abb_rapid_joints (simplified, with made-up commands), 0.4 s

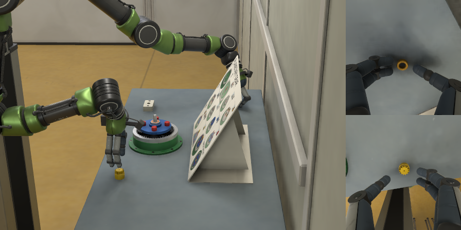R joints -9 -20 128 39 -97 110, 327 -109 70, 0 0 -100, -3 -100 0, 53, tips 0 -36 145, 12 35 146, -12 34 147. L joints 32 40 40 41 -74 93, 639 494 5, 0 0 -100, 71 -70 0, 35, tips 0 26 129, 12 -26 130, -12 -26 130. Torso joints 668. Base. Camera 748 -1570 852, -16 91 -39, 99 16 -2
T_ROB_R: MoveAbsJ [-9.3,-19.8,127.7,39.4,-96.6,110.0], v10, fine, tool0;
T_ROB_R: g_MoveTo 53.0;
T_ROB_R: Set_thumb [0.0,-35.6,145.5];
T_ROB_R: Set_index [11.5,34.8,146.5];
T_ROB_R: Set_middle [-11.5,34.2,147.0];
T_ROB_L: MoveAbsJ [32.5,39.9,39.9,40.8,-73.9,92.9], v10, fine, tool0;
T_ROB_L: g_MoveTo 34.6;
T_ROB_L: Set_thumb [0.0,26.0,129.2];
T_ROB_L: Set_index [11.5,-25.5,130.2];
T_ROB_L: Set_middle [-11.5,-25.9,130.4];
Set_torso [668.5];
Set_base [0.0,0.0,0.0];

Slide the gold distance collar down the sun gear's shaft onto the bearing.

T_ROB_R: g_MoveTo 53.2;
T_ROB_R: Set_thumb [0.0,-35.4,145.5];
T_ROB_R: Set_index [11.5,34.9,146.6];
T_ROB_R: Set_middle [-11.5,33.8,147.0];
T_ROB_L: MoveAbsJ [32.3,40.2,38.9,40.9,-73.2,92.5], v10, fine, tool0;
T_ROB_L: g_MoveTo 32.6;
T_ROB_L: Set_thumb [0.0,25.4,129.8];
T_ROB_L: Set_index [11.5,-24.1,130.2];
T_ROB_L: Set_middle [-11.5,-24.3,130.4];
Set_base [0.1,0.1,0.0];
